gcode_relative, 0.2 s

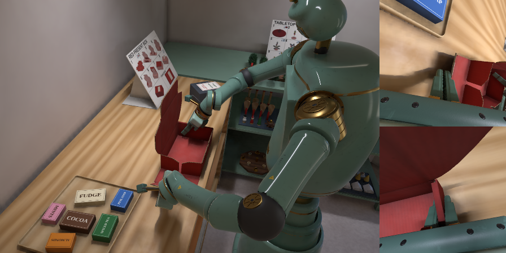R 504 -112 832, 53 -1 -85, -2 -100 0, 10. L 480 261 836, 35 -56 -75, 0 -80 59, 3. Base. Camera 255 945 1597, 17 -81 -56, -97 -25 5

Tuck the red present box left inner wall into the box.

T1 G91 G1 X0.0 Y0.0 Z0.0 A0.0 B0.0 C0.0 S6.1
T2 G91 G1 X-0.7 Y-20.0 Z15.7 A-3.2 B-0.4 C1.0 S43.5
